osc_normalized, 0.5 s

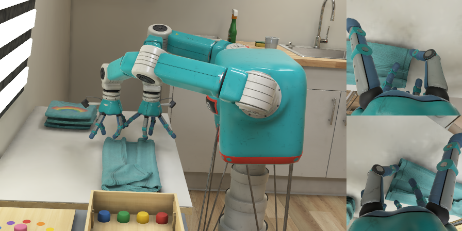R 358 -104 781, 1 -1 -100, 25 97 -1, 34, tips 0 -24 123, 94 0 110, 0 24 123, -96 0 108. L 492 -81 780, 0 1 -100, 85 -52 0, 34, tips 0 24 124, 94 0 111, 0 -23 124, -96 0 109. Base. Camera 268 1579 1343, 0 -96 -28, -100 -3 8

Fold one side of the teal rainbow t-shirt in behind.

[0.000, -0.009, -0.070, 0.000, 0.000, 0.000, 0.46, 0.000, 0.000, 0.000, 0.000, 0.000, 0.000, 0.000, 0.000, 0.000, 0.000, 0.000, 0.000, -0.009, -0.014, -0.065, 0.000, 0.000, 0.000, 0.47, 0.000, 0.000, 0.000, 0.000, 0.000, 0.000, 0.000, 0.000, 0.000, 0.000, 0.000, 0.000, 0.000, 0.000, 0.000]
